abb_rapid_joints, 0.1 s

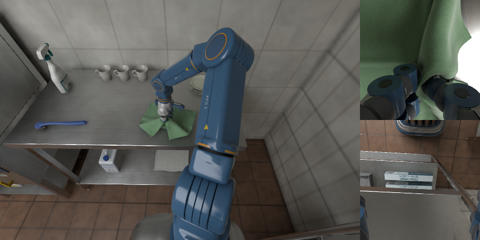R joints -42 35 -15 116 -14 41 -49, 379 11 1101, 0 0 -100, 0 100 0, 115, tips 0 -72 116, 15 70 117, -15 70 117. L joints 67 38 -55 104 57 46 -73, -95 610 982, 0 0 -100, -24 -97 0, 0, tips 0 13 118, 16 -8 120, -15 -8 120. Torso joints 306. Camera -21 75 1634, -1 62 -79, 100 1 0
T_ROB_R: MoveAbsJ [-41.8,34.7,-14.5,115.5,-14.0,41.4,-49.5], vmax, fine, tool0;
T_ROB_R: g_MoveTo 114.6;
T_ROB_R: Set_thumb [0.0,-71.6,115.7];
T_ROB_R: Set_index [15.3,70.5,117.4];
T_ROB_R: Set_middle [-15.3,70.5,117.4];
T_ROB_L: MoveAbsJ [66.7,38.2,-55.2,103.5,57.2,45.7,-73.1], vmax, fine, tool0;
T_ROB_L: g_MoveTo 0.0;
T_ROB_L: Set_thumb [0.0,12.5,117.7];
T_ROB_L: Set_index [15.6,-8.0,119.6];
T_ROB_L: Set_middle [-15.3,-8.1,119.6];
Set_torso [306.2];

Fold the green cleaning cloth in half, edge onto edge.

T_ROB_L: MoveAbsJ [66.8,38.9,-55.3,102.2,56.5,46.8,-71.9], vmax, fine, tool0;
T_ROB_L: Set_thumb [0.0,2.6,111.8];
T_ROB_L: Set_index [14.8,-3.2,117.4];
T_ROB_L: Set_middle [-14.9,-4.1,117.5];
